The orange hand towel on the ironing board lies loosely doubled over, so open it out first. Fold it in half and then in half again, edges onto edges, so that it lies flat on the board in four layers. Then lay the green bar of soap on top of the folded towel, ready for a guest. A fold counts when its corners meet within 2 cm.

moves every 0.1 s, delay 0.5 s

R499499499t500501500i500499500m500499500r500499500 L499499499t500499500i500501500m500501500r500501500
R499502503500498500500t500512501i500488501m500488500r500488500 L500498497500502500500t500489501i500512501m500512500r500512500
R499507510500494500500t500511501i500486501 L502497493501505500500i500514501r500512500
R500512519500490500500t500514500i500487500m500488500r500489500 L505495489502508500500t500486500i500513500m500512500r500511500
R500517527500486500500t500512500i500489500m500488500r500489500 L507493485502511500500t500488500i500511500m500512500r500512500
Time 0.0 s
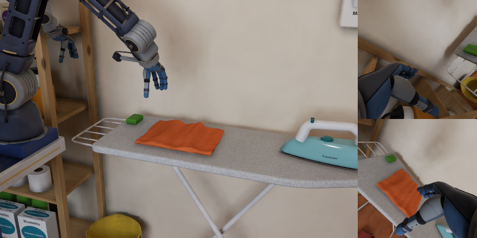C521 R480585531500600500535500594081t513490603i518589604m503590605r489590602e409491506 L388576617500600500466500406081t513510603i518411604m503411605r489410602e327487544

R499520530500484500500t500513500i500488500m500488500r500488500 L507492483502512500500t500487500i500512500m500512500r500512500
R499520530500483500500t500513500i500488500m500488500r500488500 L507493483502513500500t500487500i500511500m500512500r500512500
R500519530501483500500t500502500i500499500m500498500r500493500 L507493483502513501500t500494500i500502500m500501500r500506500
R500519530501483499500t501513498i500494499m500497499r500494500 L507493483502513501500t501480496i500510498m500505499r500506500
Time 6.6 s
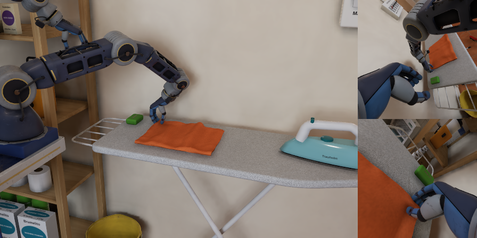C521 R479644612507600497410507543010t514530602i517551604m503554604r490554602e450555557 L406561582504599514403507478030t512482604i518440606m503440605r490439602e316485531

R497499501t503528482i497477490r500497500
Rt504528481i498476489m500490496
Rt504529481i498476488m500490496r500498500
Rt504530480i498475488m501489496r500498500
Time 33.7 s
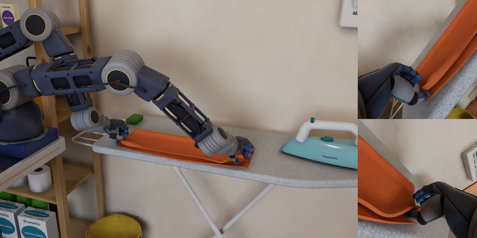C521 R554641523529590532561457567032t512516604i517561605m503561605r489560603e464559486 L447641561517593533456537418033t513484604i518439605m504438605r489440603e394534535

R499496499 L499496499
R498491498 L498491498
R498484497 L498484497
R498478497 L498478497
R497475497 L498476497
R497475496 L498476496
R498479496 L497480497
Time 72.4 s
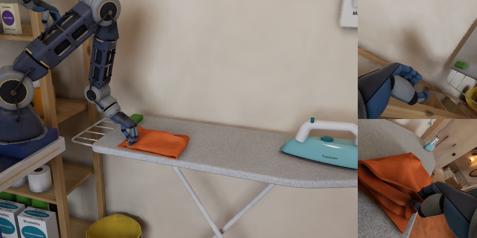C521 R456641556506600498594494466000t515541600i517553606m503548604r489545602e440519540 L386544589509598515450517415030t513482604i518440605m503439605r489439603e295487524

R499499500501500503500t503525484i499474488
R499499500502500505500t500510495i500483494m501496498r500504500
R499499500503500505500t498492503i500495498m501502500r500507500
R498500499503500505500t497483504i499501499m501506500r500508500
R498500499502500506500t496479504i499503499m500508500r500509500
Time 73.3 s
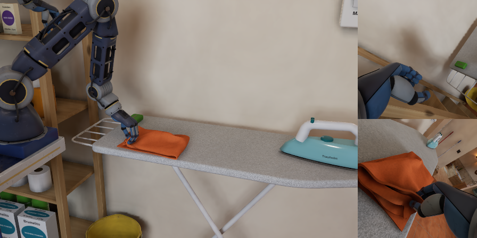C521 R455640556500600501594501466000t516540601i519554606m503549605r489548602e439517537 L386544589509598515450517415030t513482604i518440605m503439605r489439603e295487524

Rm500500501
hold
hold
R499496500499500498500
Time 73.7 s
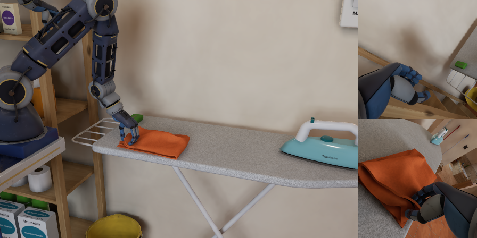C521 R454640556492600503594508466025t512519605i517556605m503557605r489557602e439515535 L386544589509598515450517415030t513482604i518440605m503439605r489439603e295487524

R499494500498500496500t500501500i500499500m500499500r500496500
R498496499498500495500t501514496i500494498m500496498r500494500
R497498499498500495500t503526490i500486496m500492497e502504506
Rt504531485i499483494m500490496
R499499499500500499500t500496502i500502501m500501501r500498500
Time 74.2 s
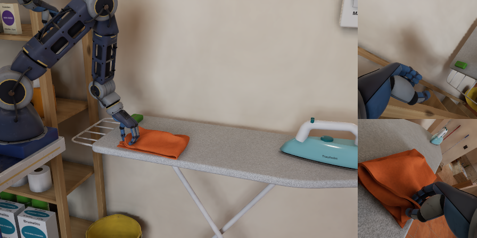C521 R454640556492600503594508466022t512522605i517556605m504556605r489557602e439515534 L386544589509598515450517415030t513482604i518440605m503439605r489439603e295487524

R500499499t501505499i500496499m500499500
Rt502514494i500490497m500496499r500498500
R499499499t503521490i500486495m500493498r500498500
Rt503523487i499484494m500492497r500498500
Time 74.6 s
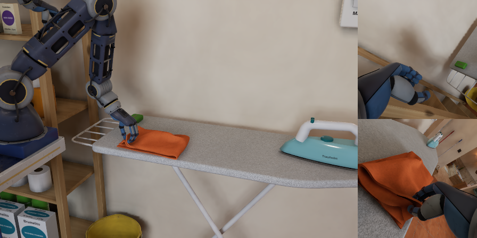C521 R454639556499600500594501465005t513534602i518551604m504553604r489552602e438515537 L386544589509598515450517415030t513482604i518440605m503439605r489439603e295487524

R498498499t505529481i499479491m501490496r500498500
Rt505530480i499478490m501490496r500498500
Rt505531479m501489495r500498500
R499499500t505532478i499477489r500498500
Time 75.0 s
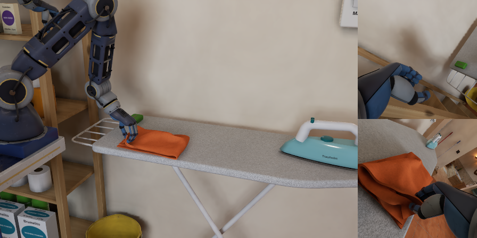C521 R454639556500600500594500465002t513536602i517551604m503551604r489550602e438516537 L386544589509598515450517415030t513482604i518440605m503439605r489439603e295487524

Rm500488495
R499498499r500498500
Rt505532478i498476489
R499499499t505533477i498475488m502490495r500498500
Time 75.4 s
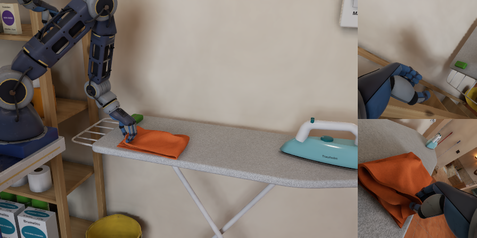C521 R454638556500600500594500465000t513537602i517550605m504549604r489547602e438515537 L386544589509598515450517415030t513482604i518440605m503439605r489439603e295487524

hold
Ri498474487
hold
Rt505534477m501490495r500499500
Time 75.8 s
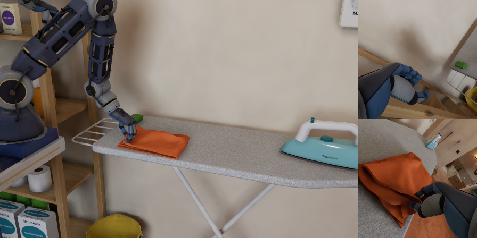C521 R454638556500600500594500465000t514537602i519551605m502546604r489545602e438515537 L386544589509598515450517415030t513482604i518440605m503439605r489439603e295487524

Rt504533478i498475488
R498499499501500501500t502526485i498480491m501493496r500501500
R497499500501500502500t500505497i499492497m501502500r500507500
R497498500501500503500t498491501i500501499m501507501r500508500
R497498500501500503500t498488502i499502500m501508501r500508500
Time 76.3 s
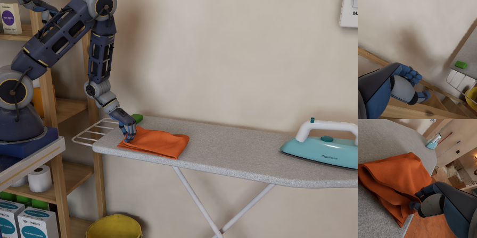C521 R454638556500600500594500465000t515537602i518550605m503545604r489543602e438515537 L386544589509598515450517415030t513482604i518440605m503439605r489439603e295487524

R497499500501500503500t498484502i499506500m501511501r500509500
R497499500502500503500t499489501m501507501
R497499500502500504500t500492500i500507500m500506500r500507500
R497499500501500503500t500497500
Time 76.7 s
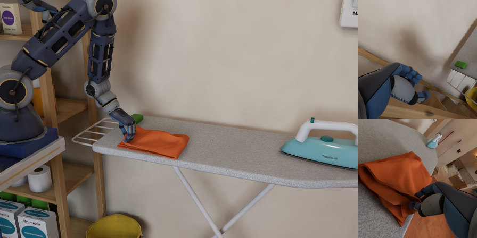C521 R453638557499600501594502465000t514537603i518551606m502545604r489545602e438515537 L386544589509598515450517415030t513482604i518440605m503439605r489439603e295487524

hold
hold
hold
R497498500
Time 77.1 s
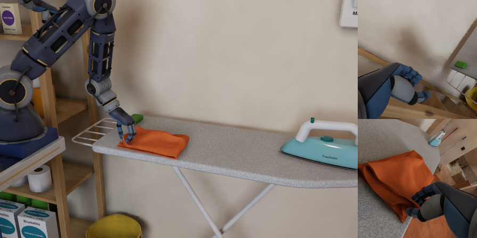C521 R452638557494600503594507466021t512522605i517555605m503557605r489556602e437514535 L386544589509598515450517415030t513482604i518440605m503439605r489439603e295487524

R493498501
R492498502
R492499502
R492499501
R492499502
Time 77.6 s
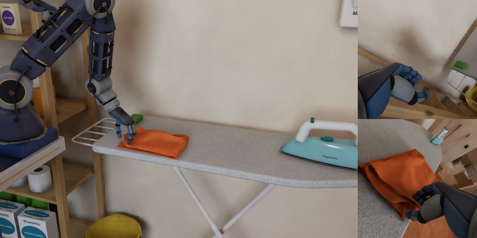C521 R451638557491600504593510466028t512519605i517560605m503559605r489560602e437513534 L386544589509598515450517415030t513482604i518440605m503439605r489439603e295487524

R492500502i500499500
R491501502
R492501502
R492501502
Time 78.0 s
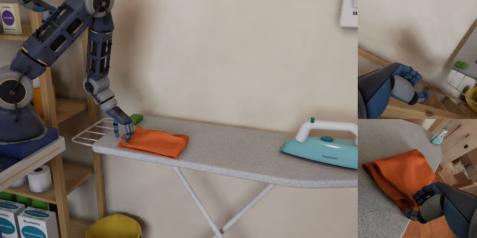C521 R448638558491600504593510466028t512519605i517560605m503560605r489560602e436513536 L386544589509598515450517415030t513482604i518440605m503439605r489439603e295487524

R493502502
R493501501500500501500
R493493501i501500500e496495497
R493486501
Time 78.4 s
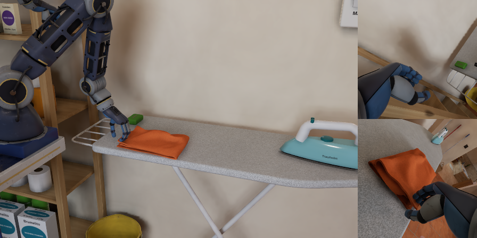C521 R445638560491600504593510466028t512519605i517560605m503560605r489560602e435513538 L386544589509598515450517415030t513482604i518440605m503439605r489439603e295487524

R496489500
hold
Ri499500500
hold
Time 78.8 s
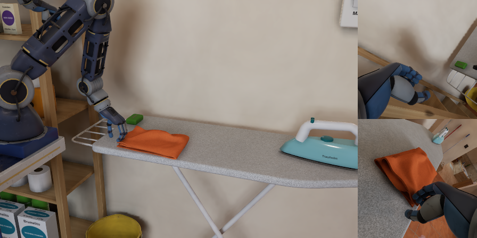C521 R442639561491599504593510466028t512519605i517560605m503560605r489560602e435514540 L386544589509598515450517415030t513482604i518440605m503439605r489439603e295487524

R500499499
R506497497
R512496495
R513501494
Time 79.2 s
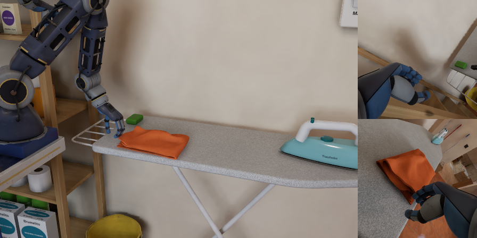C521 R440635561490599504593510466028t512519605i518560605m503560605r489560602e432511539 L386544589509598515450517415030t513482604i518440605m503439605r489439603e295487524

R510508495
R505511497
R500510499
R496507501
R493504501
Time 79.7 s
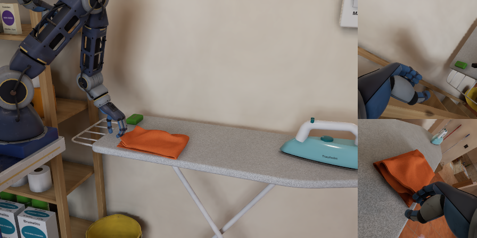C521 R443634560490599504593510466028t512519605i517560605m503560605r489560602e432510537 L386544589509598515450517415030t513482604i518440605m503439605r489439603e295487524

R492502501
R493501502i501500500
R494501502
R495502501e503505502
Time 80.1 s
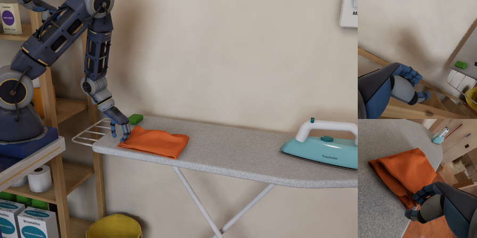C521 R446639559490599504593510466028t512519605i517560605m503560605r489560602e436514538 L386544589509598515450517415030t513482604i518440605m503439605r489439603e295487524

R496502500
R497499500
R497490500
R495482501
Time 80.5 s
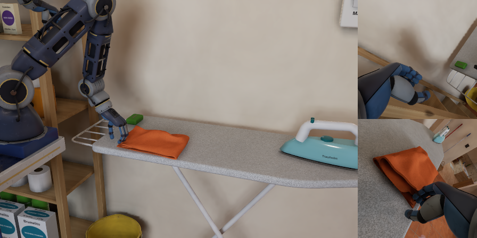C521 R443640560490599504593510466028t512519605i517560605m503560605r489560602e436515540 L386544589509598515450517415030t513482604i518440605m503439605r489439603e295487524

R488476503
R482475505
R487484504
hold
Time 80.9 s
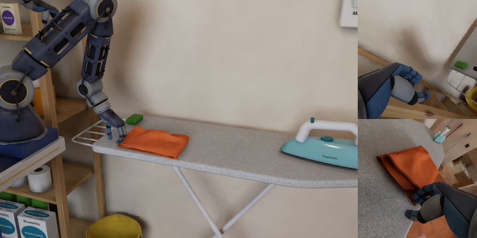C521 R441641561490599504593510466028t512519605i518560605m503560605r489560602e437517541 L386544589509598515450517415030t513482604i518440605m503439605r489439603e295487524

hold
R500499499
R501499498500500499500t500496500i499504500m500504500r500504500
R505501497498500493500
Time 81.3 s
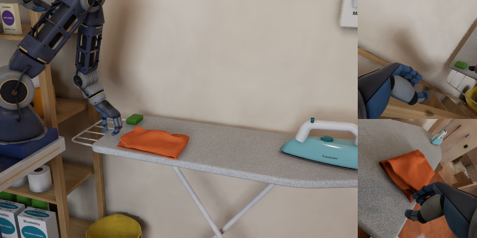C521 R436632563490599504593510466028t512519605i518560605m503560605r489560602e428508539 L386544589509598515450517415030t513482604i518440605m503439605r489439603e295487524

R509503495495500488500i500503500e507514518
R512505495494500486500e508518522
R513505495495500485500e506520524
R512505495495500484500e504521526
R512504495495500485500e503523525
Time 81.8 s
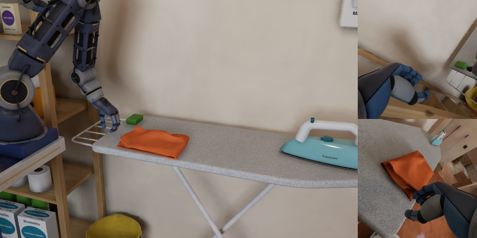C521 R436630563491600504593510466029t512518605i518560605m503560605r489561602e427507539 L386544589509598515450517415030t513482604i518440605m503439605r489439603e295487524

R512505495495500485500e504524525
R512506494495500486500
R511509494497500491500
R510512495
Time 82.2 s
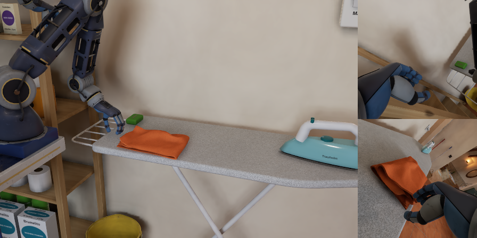C521 R441632561508600497594491466035t512515605i518563605m503563605r489564603e430514548 L386544589509598515450517415030t513482604i518440605m503439605r489439603e295487524

R506512497
R502509498
R498504498
R496501498t501500500
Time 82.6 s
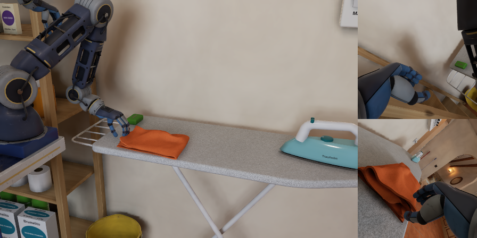C521 R448635559533594488588465468036t512515605i518563605m503563605r489564603e431524558 L386544589509598515450517415030t513482604i518440605m503439605r489439603e295487524

R494500497
R494500497
R494500497t500499500
R495499498
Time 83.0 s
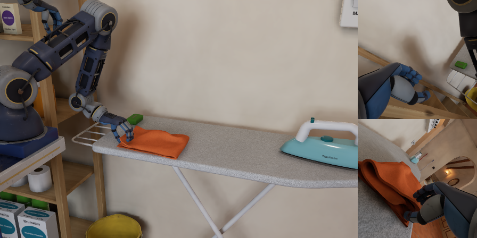C521 R451640558536593488587462468036t512515605i518563605m503563605r489564603e434530561 L386544589509598515450517415030t513482604i518440605m503439605r489439603e295487524

R495494499
R496489499
R498492499
R499497499
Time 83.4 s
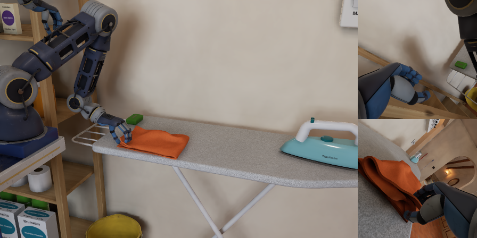C521 R449641557536593488587462468035t513516605i518563605m503563605r489564603e434531562 L386544589509598515450517415030t513482604i518440605m503439605r489439603e295487524

hold
hold
R500498500502500506500t500501500r500497500e505491486
R500497500504500511500t500510498i500495499m500498499
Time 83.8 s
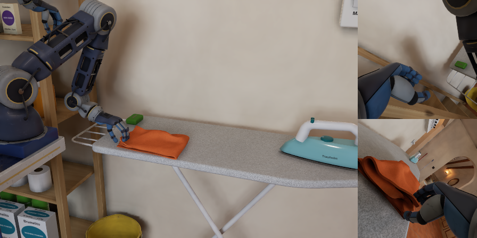C521 R447639556536593488587462468036t513515605i518563605m503563605r489564603e432529562 L386544589509598515450517415030t513482604i518440605m503439605r489439603e295487524

R501496499505500513500t500503500i500497500m500497500
R501497500505500513500t501512498i499493499m500496500
R501497500505500513500t500497501i500500501m500499501
R501497500505500513500i500501500
R501497500505500514500t499494501
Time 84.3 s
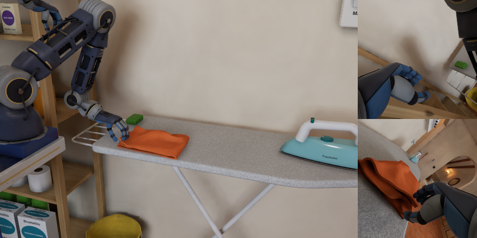C521 R447638557532594489588466467036t513515605i518563605m503563605r489563603e433527559 L386544589509598515450517415030t513482604i518440605m503439605r489439603e295487524

R500498500505500513500
R497499501503500507500i500501500
R493501502501500502500e502501498
R491500503
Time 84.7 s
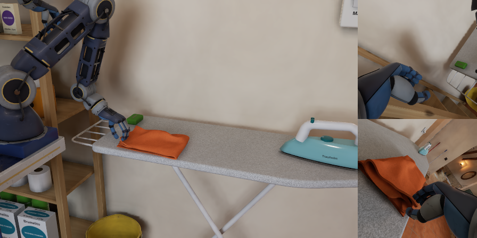C521 R447637557513599496593487466023t513524604i517558605m503560605r489561602e434518548 L386544589509598515450517415030t513482604i518440605m503439605r489439603e295487524

R491499502
R491499502
R491501503
R493503503
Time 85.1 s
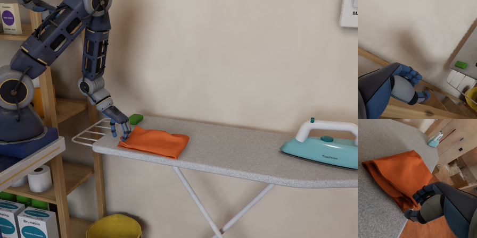C521 R446637558496600502594504465030t513518605i518560605m503561605r489561602e434512539 L386544589509598515450517415030t513482604i518440605m503439605r489439603e295487524

R495504502
R496506501
R496507500
R498506500
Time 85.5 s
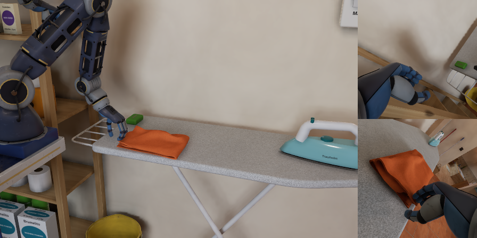C521 R442637559496600502594505465030t513518605i518561605m503561605r489561602e433513541 L386544589509598515450517415030t513482604i518440605m503439605r489439603e295487524

R499504500
R495501501
R492496502
R493487502
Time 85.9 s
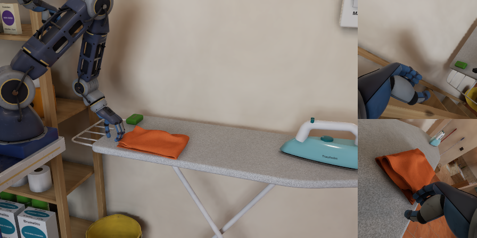C521 R440639561496600502594505466030t513518605i518561605m503561605r489561602e434516544 L386544589509598515450517415030t513482604i518440605m503439605r489439603e295487524

R498479502e488482489
R506477510
R511479518
R507486513
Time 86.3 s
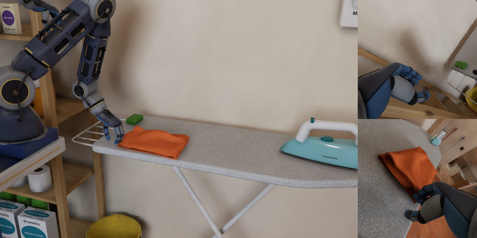C521 R439641561496600502594505465030t513518605i518561605m503561605r489561602e435518546 L386544589509598515450517415030t513482604i518440605m503439605r489439603e295487524

R502494504
hold
hold
R504503496498500493500t500494500i500506500m500506500r500506500
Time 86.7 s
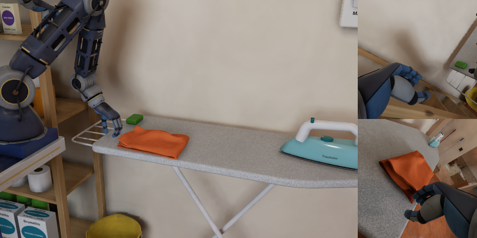C521 R438634564496600502594505465030t513518605i518561605m503561605r489561602e430511543 L386544589509598515450517415030t513482604i518440605m503439605r489439603e295487524

R507505494495500487500
R508506494494500484500
R509505494494500484500
R509505494494500484500
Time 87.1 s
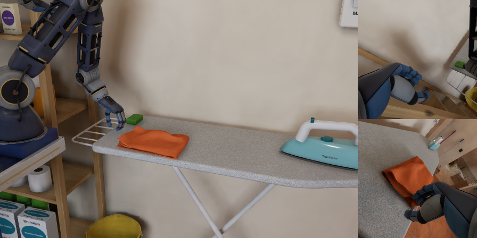C521 R440630568496600502594505465030t513518605i518561605m503561605r489561602e428509541 L386544589509598515450517415030t513482604i518440605m503439605r489439603e295487524

R509506494494500484500e504527527
R509507494494500484500e504529527
R508507494495500485500e501529526
R507508495497500490500e502523517
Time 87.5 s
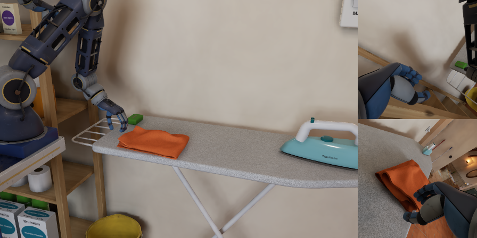C521 R444633566512599496593488466041t512513605i518566605m503566605r489566602e428514549 L386544589509598515450517415030t513482604i518440605m503439605r489439603e295487524

R506510495
R503508496
R501506497
hold
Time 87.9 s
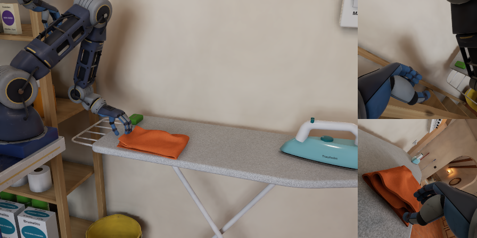C521 R449635563535593487587463468042t512512605i518567605m503567605r489567602e430525561 L386544589509598515450517415030t513482604i518440605m503439605r489439603e295487524

hold
hold
R502499502
R504499505
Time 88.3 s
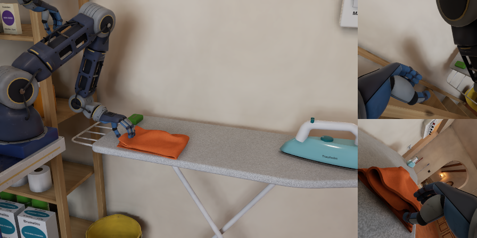C521 R452639561543589485583454469042t512512605i518567605m503567605r489567602e431532566 L386544589509598515450517415030t513482604i518440605m503439605r489439603e295487524

R506499502
R508499498
R508499496
R507498496
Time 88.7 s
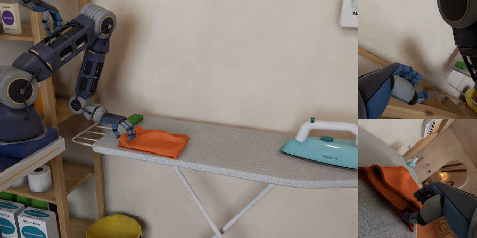C521 R452640561543589485583454469042t512512605i518567605m503567605r489567602e431533566 L386544589509598515450517415030t513482604i518440605m503439605r489439603e295487524

R504496496
R500493497
R495492498
R490493499
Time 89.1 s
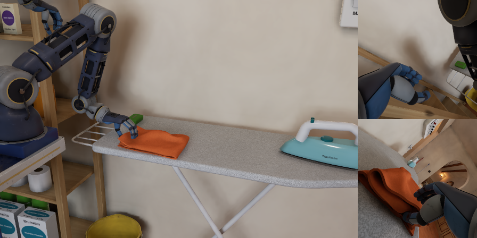C521 R455640562543589485583454469042t512512605i518567605m503567605r489567602e432533565 L386544589509598515450517415030t513482604i518440605m503439605r489439603e295487524

R487495500
R485498500e497501505
R483499500e497503506
R483499501
